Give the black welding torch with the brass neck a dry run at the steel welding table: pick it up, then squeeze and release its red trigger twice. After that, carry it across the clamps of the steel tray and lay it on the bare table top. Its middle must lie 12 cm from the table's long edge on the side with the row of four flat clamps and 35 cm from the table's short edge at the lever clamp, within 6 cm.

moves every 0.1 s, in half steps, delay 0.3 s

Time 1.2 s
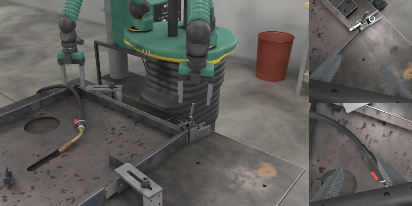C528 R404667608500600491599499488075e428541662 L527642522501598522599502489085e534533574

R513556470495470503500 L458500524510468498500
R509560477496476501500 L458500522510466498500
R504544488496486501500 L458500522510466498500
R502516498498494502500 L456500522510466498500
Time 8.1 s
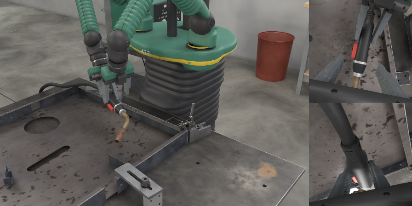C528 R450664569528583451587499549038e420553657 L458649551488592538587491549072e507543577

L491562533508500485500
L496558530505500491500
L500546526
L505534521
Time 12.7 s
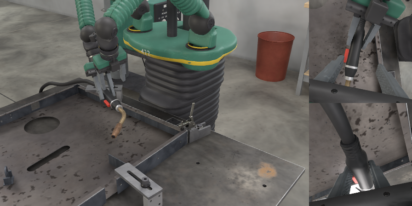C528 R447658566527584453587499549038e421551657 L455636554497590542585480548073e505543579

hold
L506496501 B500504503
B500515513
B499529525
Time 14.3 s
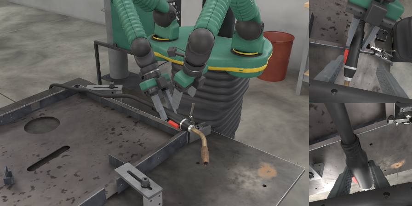C528 R507658525537584461573500569038e458550608 L517636515486590541571480567073e558543553

hold
hold
hold
R502492498
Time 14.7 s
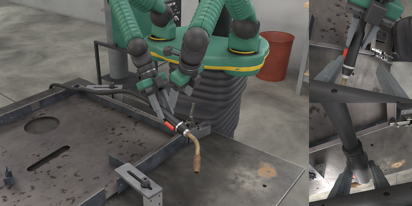C528 R506658525538584461573499568038e458550608 L517636516487590541571479567073e558543552

hold
R501490504500500500500
hold
hold
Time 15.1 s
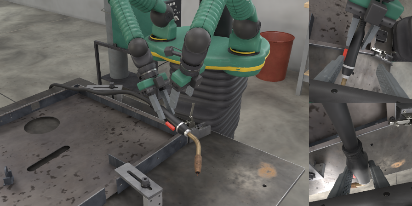C528 R506658525538584461573499568038e458550608 L517636516487590541571479567073e558543552

hold
hold
hold
Re486516498
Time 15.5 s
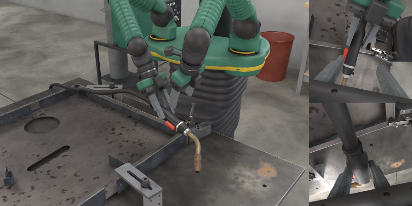C528 R506658526538584461573499568038e458550608 L517636516487590541571479567073e558543552

Re478524501
Re467534503
R504492499e457544506 L506496503
R518492485500502502500e469544491 L535492507494500499500
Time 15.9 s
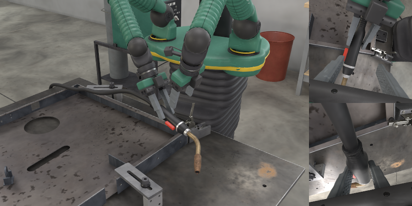C528 R506658526538584461573499568038e458550608 L517636515487590541571479567073e558543552

R536490459496510501500e521514465 L575486513486498496500
R567490447496512499500e563496443 L604482520483498493500
R583494431498514502500 L616482519481498493500
R588488426497516504500 L619484518481498493500
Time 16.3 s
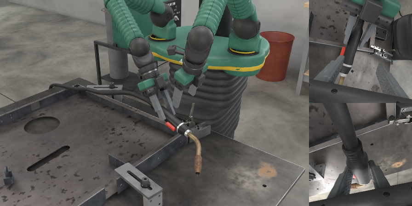C528 R509659522537584460575498566038e456555606 L524635517488592537570482569073e562538557

R590486424498516502500 L615486517481498493500
R586490424498516502500 L613488517481498491500
R584500428498516500500 L612490519481498491500
R579516431496512499500 L612492519481498491500
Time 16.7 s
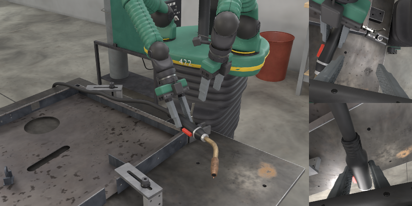C528 R525659508531584456582499557038e476553593 L548632521491597522568489572073e573526570

R572536438496506499500 L612492521481498491500
R560556448 L604494520483500491500
R544572460 L595496516485500494500
R528578474 L563496511489498494500
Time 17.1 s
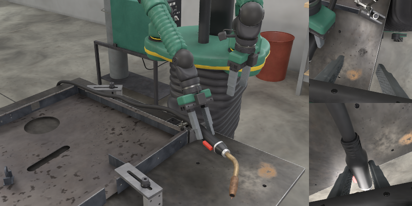C528 R542665494527585454587499550038e493562582 L572631524496600508567497574073e583520584

R514576486 L525496508
R505568493
R501558496496502501500e511550492
R502544498e507544493
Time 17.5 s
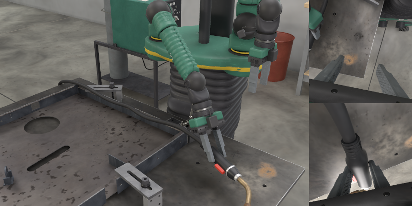C528 R548684488527585454587499550038e501579575 L585631526499600500566501575073e588518592

R502536500e501540496
R504528499
R504526499
R504518499
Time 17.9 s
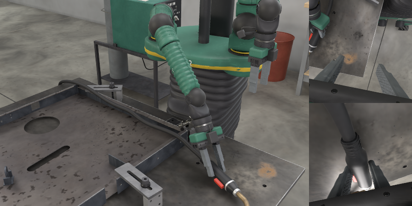C528 R548696488526584453587501549038e502589574 L585631527500600500566500575073e588518592

hold
hold
hold
hold
